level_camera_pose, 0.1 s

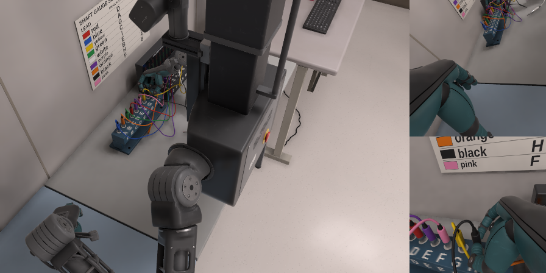R -201 1044 1121, -27 76 -59, -90 0 43, 2, tips 18 34 107, 20 57 108, 6 45 63, -10 43 55. L -304 920 447, 0 100 0, 24 0 -97, 96, tips 15 12 123, 21 -106 124, 4 -106 125, -13 -107 122. Base. Camera 1148, 3 76 65, 100 -3 0
R450761530473576441410500543002t500500500i500500500m500500500r500500500 L424730362500600500524500403096t500500500i500500500m500500500r500500500 B500500500

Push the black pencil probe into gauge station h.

R450764530473576441410501543000t501518489i502483489
